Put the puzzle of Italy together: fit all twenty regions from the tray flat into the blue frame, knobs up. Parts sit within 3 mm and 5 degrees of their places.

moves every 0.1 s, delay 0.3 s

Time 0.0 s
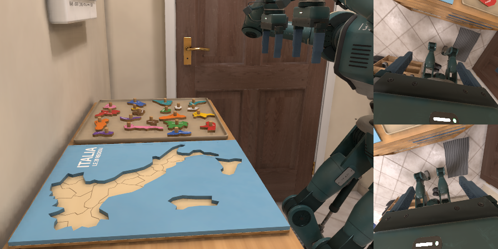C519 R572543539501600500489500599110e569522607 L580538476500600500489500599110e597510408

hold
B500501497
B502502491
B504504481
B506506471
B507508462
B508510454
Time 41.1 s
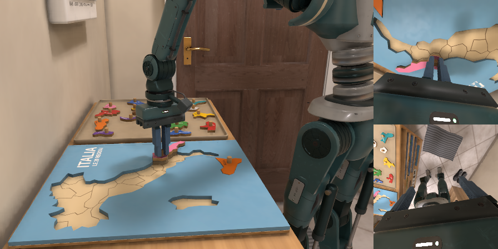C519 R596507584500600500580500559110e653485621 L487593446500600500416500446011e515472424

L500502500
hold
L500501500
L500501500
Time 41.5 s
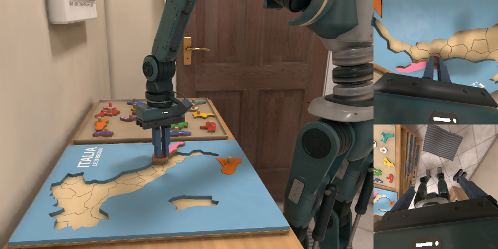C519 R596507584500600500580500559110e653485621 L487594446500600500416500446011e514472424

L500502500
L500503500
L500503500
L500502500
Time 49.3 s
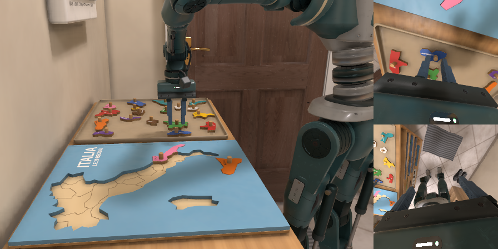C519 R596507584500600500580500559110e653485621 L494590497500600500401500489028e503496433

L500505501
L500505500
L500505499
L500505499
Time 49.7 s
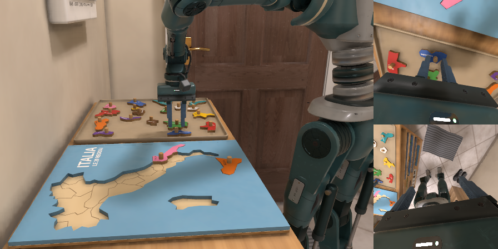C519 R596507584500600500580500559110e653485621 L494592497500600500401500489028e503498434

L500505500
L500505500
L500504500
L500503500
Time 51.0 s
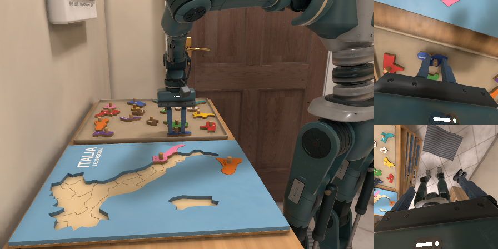C519 R596507584500600500580500559110e653485621 L494596497499600500401499489021e502500435

hold
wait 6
L501491500
L501482499
L500472495500498500500
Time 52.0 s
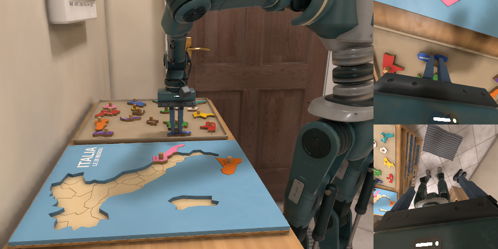C519 R596507584500600500580500559110e653485621 L494596497499600500401499489011e502500435

L500468488500496500500
L499469476500491500500
L499475465500485500500e518454485
L499482457500482499500e522454486
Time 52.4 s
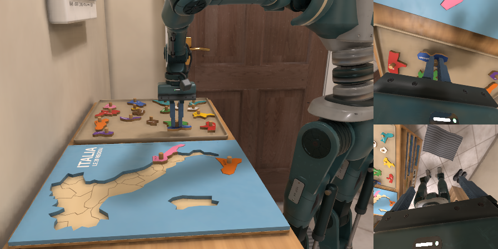C519 R596507584500600500580500559110e653485621 L494587496499600500401499487011e504491432

L499489454500482499500
L499495452499482500500
L499498452499483500500
L499501451500483500500
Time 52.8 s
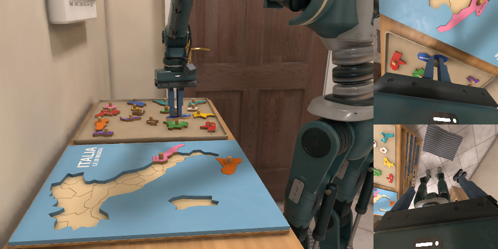C519 R596507584500600500580500559110e653485621 L494578483499600500405499469011e510476427

L499504452500482500500
L498507453499482500500
L497511455499483500500
L497518462500487500500
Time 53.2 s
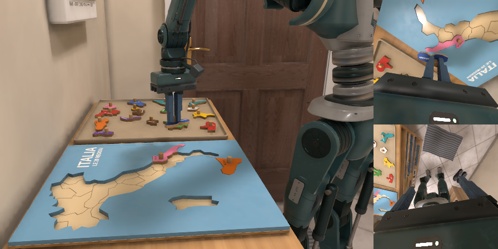C519 R596507584500600500580500559110e653485621 L494577460499600500418499443011e520461424

L498525473500492500500
L499525485
L500521494
L500512499
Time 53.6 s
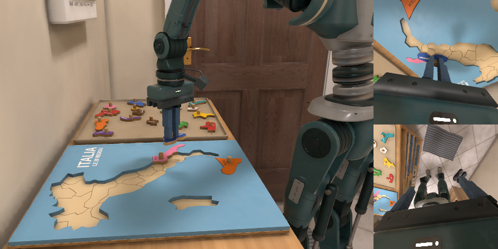C519 R596507584500600500580500559110e653485621 L493584443500600500432500427011e520463423

L501504500
hold
hold
hold
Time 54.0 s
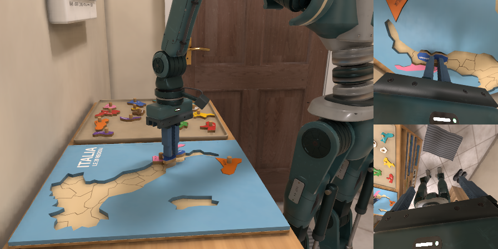C519 R596507584500600500580500559110e653485621 L493591440500600499433499426011e517467424

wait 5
L499501500
L499502500
L499503501
L499504501500499500500
L499504501
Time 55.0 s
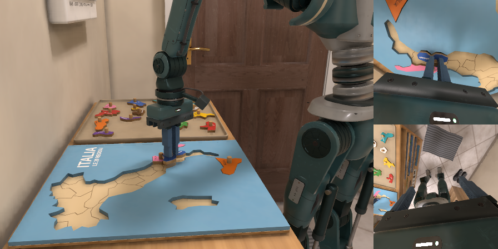C519 R596507584500600500580500559110e653485621 L493591440500600499433499426011e517467424

L500503500
L500502500
hold
L499501500
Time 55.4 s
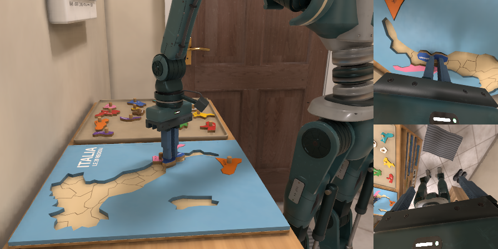C519 R596507584500600500580500559110e653485621 L492593441500600499434499425011e516468424

hold
hold
hold
hold
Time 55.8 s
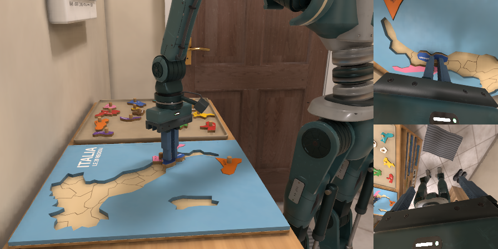C519 R596507584500600500580500559110e653485621 L492593441500600499434499425011e516469424

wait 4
L501500500
hold
L501500500
L502500500
hold
hold
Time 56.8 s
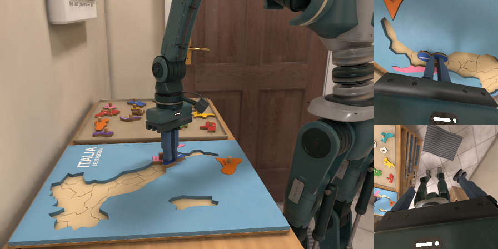C519 R596507584500600500580500559110e653485621 L493593441500600499434499425011e516469424

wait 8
L500501500
hold
L499502500
hold
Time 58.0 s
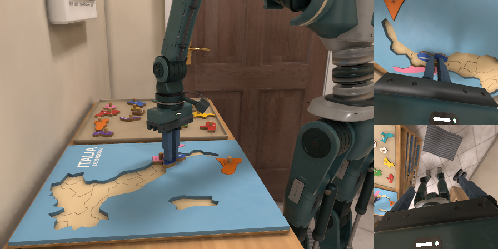C519 R596507584500600500580500559110e653485621 L493593441500600499434499425011e516469424

L500500500
hold
hold
hold
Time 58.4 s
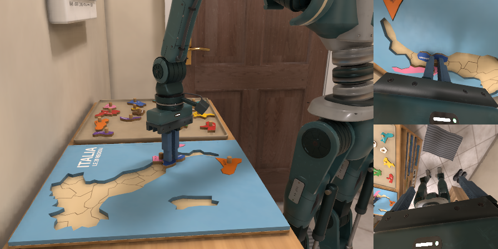C519 R596507584500600500580500559110e653485621 L493594441500600499434499425011e516469424

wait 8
L499500500
hold
hold
hold
hold
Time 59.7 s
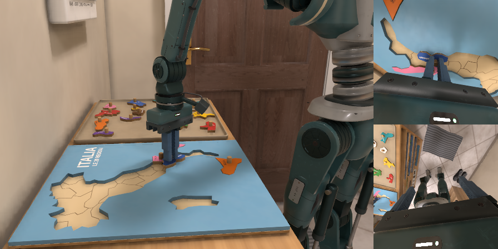C519 R596507584500600500580500559110e653485621 L493594441500600499434499425011e516469424

hold
L500501500
hold
L500501500
L501501500
L500502500
L500502500
L500502500
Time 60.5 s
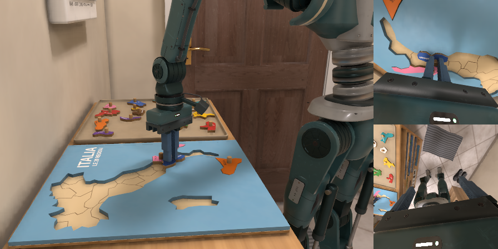C519 R596507584500600500580500559110e653485621 L493594441500600499434499425011e515469425

hold
L500502500
hold
hold
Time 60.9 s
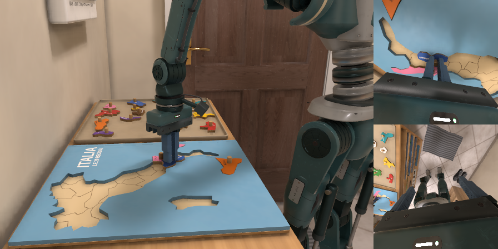C519 R596507584500600500580500559110e653485621 L493595441500600499434499425011e515470425

L500501500
hold
L500501500
L500500500
hold
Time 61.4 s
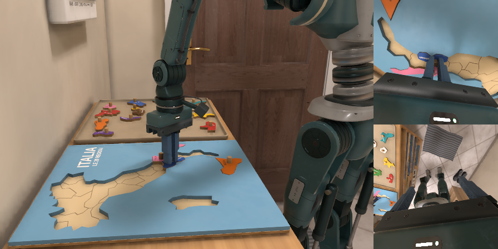C519 R596507584500600500580500559110e653485621 L493595441500600499434499425011e515470425

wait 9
L500500500500500500515
L500500500500500500508
hold
hold
hold
hold
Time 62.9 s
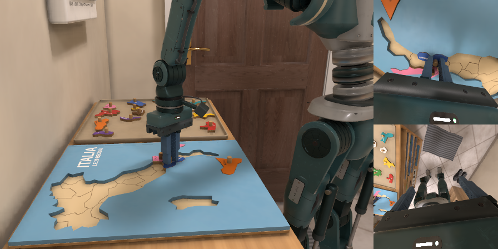C519 R596507584500600500580500559110e653485621 L493595441500600499434499425019e515470425

hold
L500497500
L500494500
L500491501
L500489501500500500504
L500487500
L500487500500500500505
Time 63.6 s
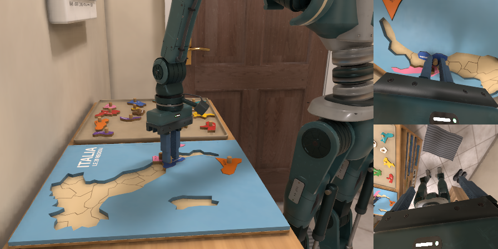C519 R596507584500600500580500559110e653485621 L493593441500600499434499425019e516469425

L500490500
L500493500
hold
hold
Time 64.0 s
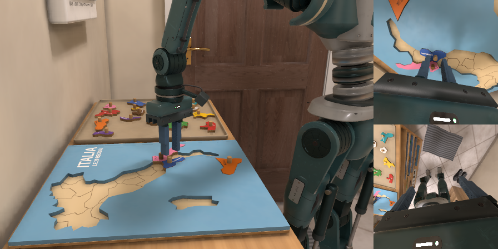C519 R596507584500600500580500559110e653485621 L493588441500600499434499425028e518465424

hold
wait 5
L500492501
L501484503
L506480513
